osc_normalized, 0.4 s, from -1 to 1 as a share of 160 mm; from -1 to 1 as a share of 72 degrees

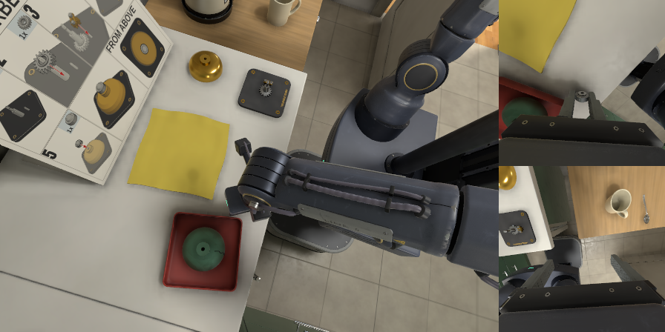R 354 -270 197, 0 0 -100, 0 -100 0, 110. L 351 278 26, -2 3 -100, -83 -56 0, 24. Base. Camera 384 379 598, 0 -31 -95, -93 -34 11

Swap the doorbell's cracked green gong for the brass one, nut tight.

[0.000, 0.000, 0.000, 0.000, 0.000, 0.000, -1.00, 0.026, -0.105, 0.109, 0.100, 0.047, -0.191, 1.00, 0.000, 0.000, 0.000]
